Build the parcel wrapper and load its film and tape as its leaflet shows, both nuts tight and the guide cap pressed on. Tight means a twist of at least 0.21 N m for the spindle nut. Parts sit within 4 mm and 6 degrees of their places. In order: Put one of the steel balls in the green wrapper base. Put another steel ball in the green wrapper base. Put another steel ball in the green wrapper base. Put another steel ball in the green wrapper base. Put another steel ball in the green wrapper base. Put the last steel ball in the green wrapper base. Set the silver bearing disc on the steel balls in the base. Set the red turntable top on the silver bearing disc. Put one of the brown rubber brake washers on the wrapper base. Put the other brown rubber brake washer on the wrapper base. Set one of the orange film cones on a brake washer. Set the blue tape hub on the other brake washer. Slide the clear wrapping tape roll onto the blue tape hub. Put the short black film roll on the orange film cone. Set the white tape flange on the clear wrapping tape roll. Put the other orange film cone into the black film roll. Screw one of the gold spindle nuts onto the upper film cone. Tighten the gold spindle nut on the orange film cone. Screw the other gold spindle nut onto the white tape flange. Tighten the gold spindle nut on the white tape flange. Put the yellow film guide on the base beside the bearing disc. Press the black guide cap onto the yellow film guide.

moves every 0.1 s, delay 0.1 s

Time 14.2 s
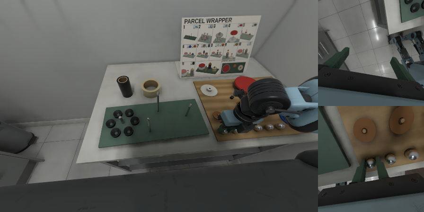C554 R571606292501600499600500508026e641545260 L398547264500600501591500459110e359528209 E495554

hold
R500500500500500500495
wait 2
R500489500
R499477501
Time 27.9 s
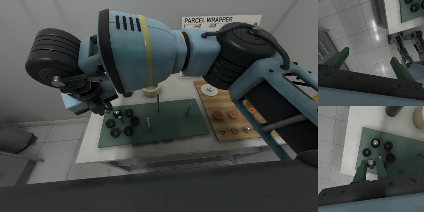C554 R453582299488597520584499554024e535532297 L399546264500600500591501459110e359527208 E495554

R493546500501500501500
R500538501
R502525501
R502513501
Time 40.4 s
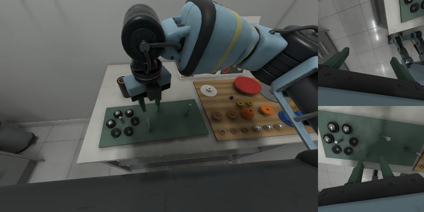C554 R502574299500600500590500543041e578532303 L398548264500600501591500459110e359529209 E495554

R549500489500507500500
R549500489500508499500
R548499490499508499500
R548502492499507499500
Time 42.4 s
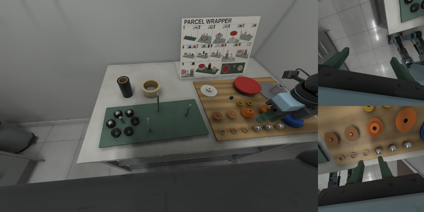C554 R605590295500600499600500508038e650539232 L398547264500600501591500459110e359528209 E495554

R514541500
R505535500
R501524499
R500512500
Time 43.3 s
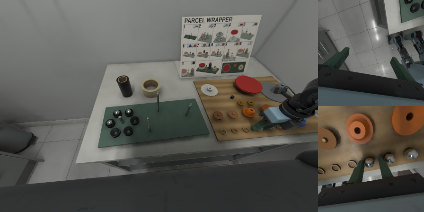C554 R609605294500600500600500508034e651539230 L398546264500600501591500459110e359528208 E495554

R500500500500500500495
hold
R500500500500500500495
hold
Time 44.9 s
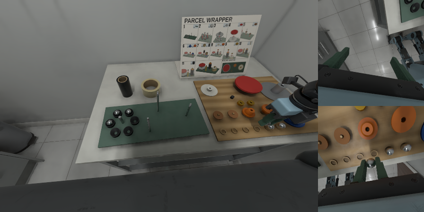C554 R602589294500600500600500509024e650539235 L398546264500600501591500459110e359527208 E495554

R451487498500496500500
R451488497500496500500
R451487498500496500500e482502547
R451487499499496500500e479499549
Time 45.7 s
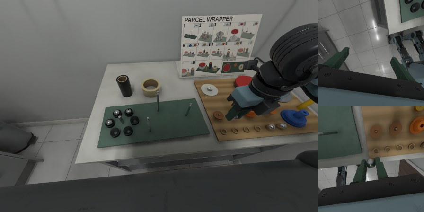C554 R560577293501600500598499521024e630540275 L399546264500600500591501459110e359527208 E495554

R451489500500496501500e460487538
R450490499500496500500e457479535
R450492499500495500500e455483532
R451494498500494500500e453490528
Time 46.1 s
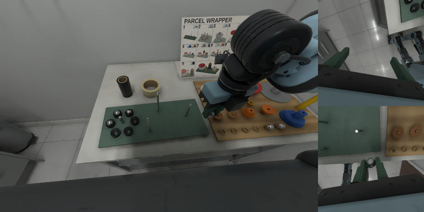C554 R539573293501600500596499527024e611534291 L399546264500600500591500459110e359527208 E495554

R451495498500492501500
R450498498500491501500
R450500498500491501500
R450498499500492501500
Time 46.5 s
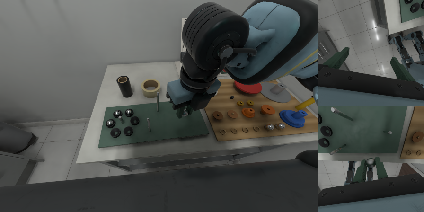C554 R518572292501600500592499538024e590533301 L398547264500600500591500459110e359528208 E495554

R451499500500492500500
R451500500501491500500e452494506
R451502500501491501500e453495502
R451503500500492501500e453499500
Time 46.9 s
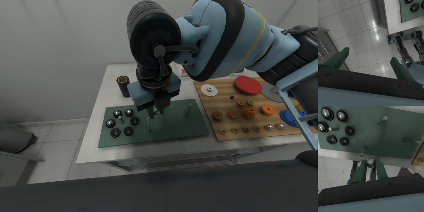C555 R496571292501600500587499550024e568530303 L398546264500600500591500459110e359527208 E495554

R451506499500494501500e453500497
R452510498500496500500
R451509498501497501500
R454517497
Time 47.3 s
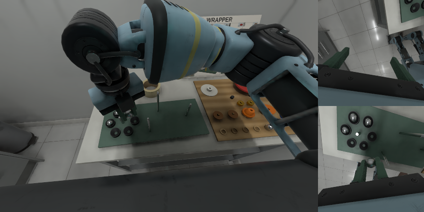C554 R475575291501600500583499556024e547532301 L398547264500600501591501459110e359528208 E495554

R461527497500498501500
R470538498
R483546499
R494547500
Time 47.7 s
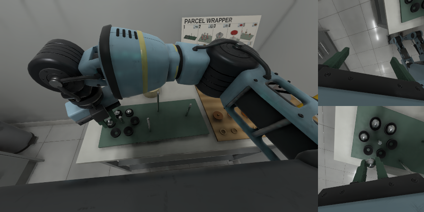C554 R459588290501600500581500558024e535539297 L398547264500600500591500459110e359528208 E495554

R500537500
R502524500
R501511500
hold
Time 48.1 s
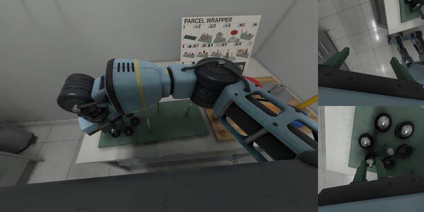C554 R459602290500600500581500558024e536545297 L398547264500600501591500459110e359528208 E495554

R500500500
hold
R500500500500500500515
R500500500500500500508
hold
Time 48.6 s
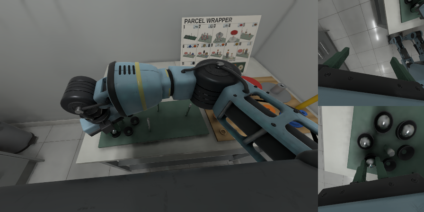C554 R459602290500600500581500558030e536545297 L398547264500600501591500459110e359528208 E495554

hold
hold
hold
R500498500
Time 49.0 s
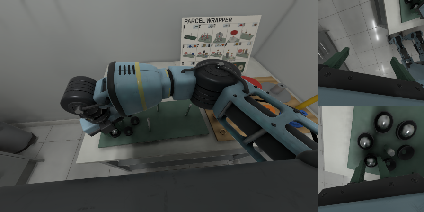C554 R459602290500600500581500558032e536545297 L398547264500600501591500459110e359528208 E495554

R500487500
R501475500
R502463499
R504456499500500500505
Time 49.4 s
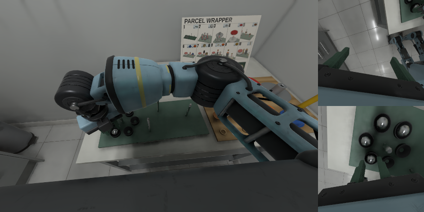C554 R459595290500600500581500558032e536540298 L398547264500600501591500459110e359528208 E495554

R515457500500501499500
R527463502500503499500
R539474504500504500500
R547484504500505500500
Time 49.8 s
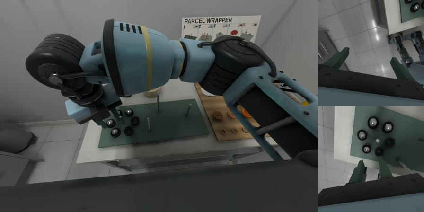C554 R467577290500600500583500556037e546532301 L398547264500600501591500459110e359528209 E495554

R550490504500505500500
R550493503500505499504
R550497501499507499500
R549500500499508499500
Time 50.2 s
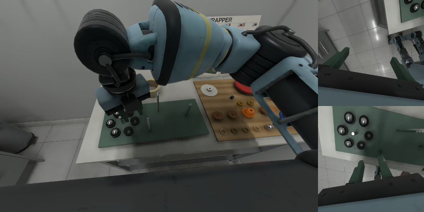C554 R488573291500600501587500550041e566532304 L398547264500600501591500459110e359528208 E495554

R549501500499508500497
R549501500500508500500e550500494
R550501500500508499500
R550500500499508499507
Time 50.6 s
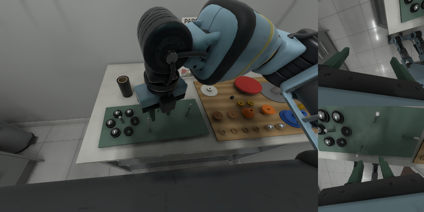C554 R510573291500600501592500539041e588533301 L398547264500600501591500459110e359528208 E495554

R550500501499508500500
R551502502500508499500
R551503502500506499500
R551504502500504500500e549504470
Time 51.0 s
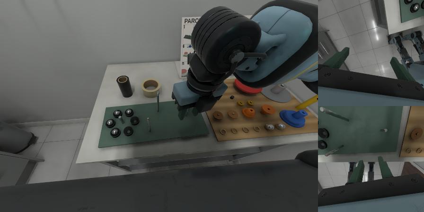C554 R532573292500600500596500527038e610535292 L398547264500600501591500459110e359528208 E495554

R551505502500503500500e548504465
R550506503500503499500e544505463
R548506505500503499500
R547508504499504499500
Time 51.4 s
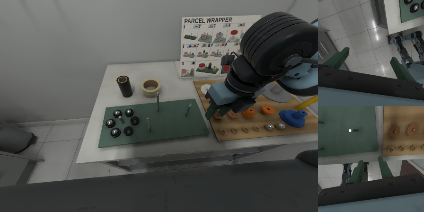C554 R554576293500600500597500523038e630538276 L398547264500600501591500459110e359528209 E495554

R548505503500504500500
R550505502500503500500
R550505502500503500500
R549506502500503499500
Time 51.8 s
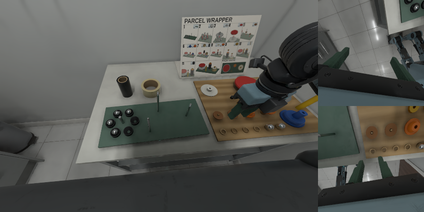C554 R575578294500600500598500518038e643539256 L398547264500600501591500459110e359528208 E495554

R549507502500503499500
R550506502500503500500
R550505502500503500500
R548506502500503499500
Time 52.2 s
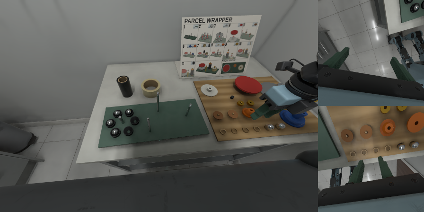C554 R597581295500600500599500513038e649539238 L398547264500600501591500459110e359528208 E495554

R548508502500504499500
R546513502500504500500e503499473
R536525501e503502479
R524536500501501499500
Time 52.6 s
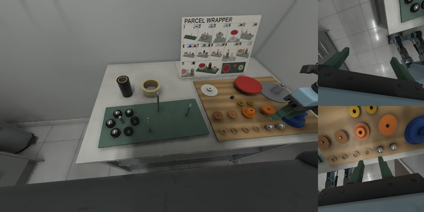C554 R617585296500600499600501508038e651537226 L399546264500600500591500459110e359527208 E495554

R512533500501501499500
R503524500
R499512500
hold
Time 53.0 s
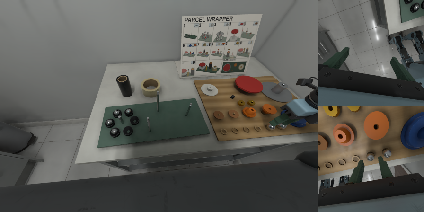C554 R621597295500600500600500507038e651537224 L399546264500600501591500459110e359527208 E495554

hold
hold
R500504501
R500508501
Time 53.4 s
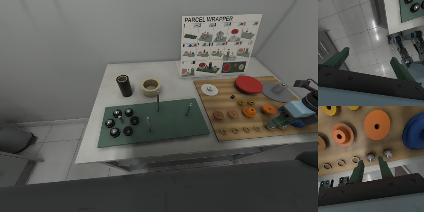C554 R621598295500600500600500507038e651537225 L399546264500600501591500459110e359527208 E495554

R500512502
R501513502
R501511502
R500507501
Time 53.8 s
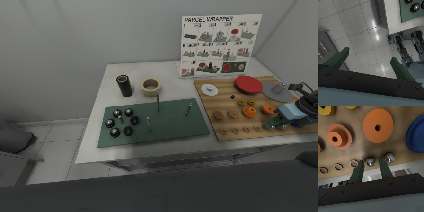C554 R621603296500600500600500507038e651538226 L399546264500600501591500459110e359527208 E495554

hold
R500501500
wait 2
R500500500500500500495
hold
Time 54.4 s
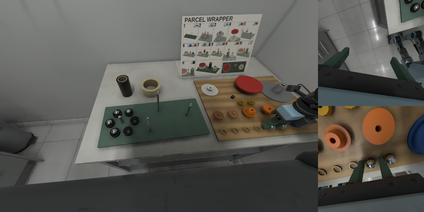C554 R621604296500600500600500507037e651538226 L399546264500600501591500459110e359527208 E495554

R500500500500500500495
R500500500500500500495
hold
R500500500500500500495
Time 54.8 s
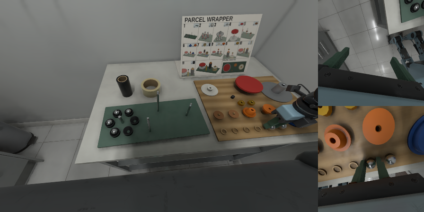C554 R621604296500600500600500507028e651538226 L399546264500600501591500459110e359527208 E495554

hold
R500500500500500500495
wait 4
R500487500
R498474500
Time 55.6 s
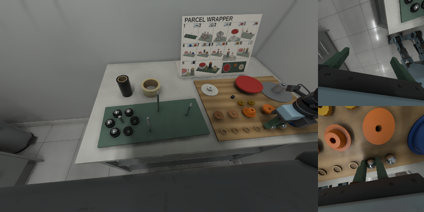C554 R621603296500600500600500507024e651537226 L399546264500600501591500459110e359527208 E495554

R488465499500499500500
R476463499499498500500
R462471499499497500500
R453481498500497500500
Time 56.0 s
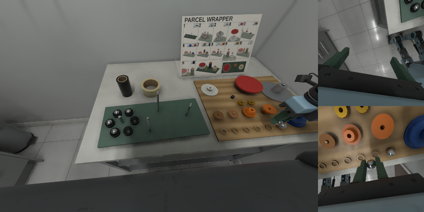C554 R614589296500600500600500509024e650538230 L399546264500600501591500459110e359527208 E495554

R451487497500497500500e495502530
R452489496499496501500e494500534
R452489497499496501500e491500537
R452489497500497500500e487501541
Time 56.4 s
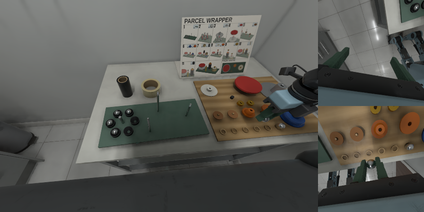C554 R593585295500600499599500515024e647540245 L398547264500600501591500459110e359528209 E495554

R451489498500497500500e483500545
R451489499500497501500e479498546
R451489498500496501500
R452488497500496500500
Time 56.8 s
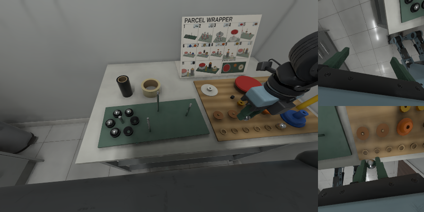C554 R572578294500600500598500519024e639538264 L399546264500600500591500459110e359527208 E495554

R453488497500497500500
R452487498500497501500
R451488498500497501500
R450489497500496500500e457489537
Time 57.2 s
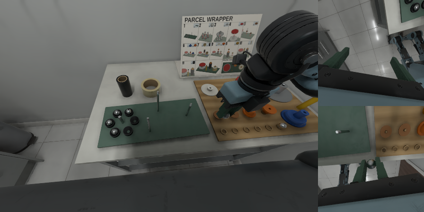C554 R551573293500600500597500524024e623535283 L399546264500600500591501459110e359527208 E495554

R449492497500495500500e454488533
R449495498500494501500e451491529
R449499499500492501500e451497526
R450499500500491500500e450497522
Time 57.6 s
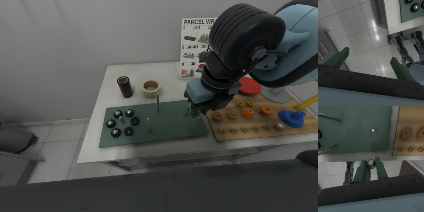C554 R529571292501600500595500532024e601532296 L399547264500600500591500459110e359528208 E495554

R449499499500491500500e449494517
R448500499500492501500
R449502499500492501500
R450502499500491501500
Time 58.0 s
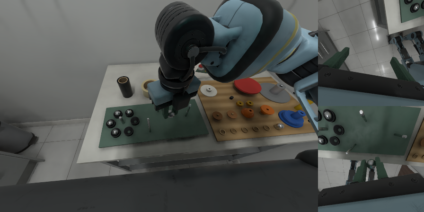C554 R507572292501600499590500544024e579532303 L398548265500600500591500459110e359529209 E495554

R451502499501491501500
R451504498500492500500
R452512498500493500500
R456521499500495501500
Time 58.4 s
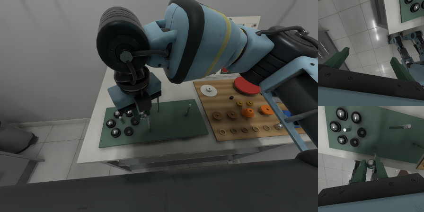C554 R485574291501600499584500555024e557533303 L398548264500600500591501459110e359529209 E495554

R466532499501497501500
R477541500501498501500
R489547500
R498548501
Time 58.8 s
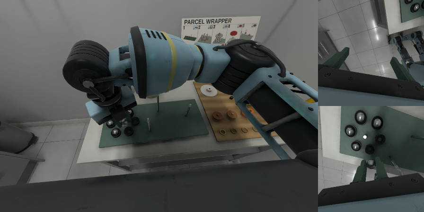C554 R472588291501600500581500558024e548541302 L398548264500600501591500459110e359529209 E495554

R501538501
R501525500
R500512500
hold
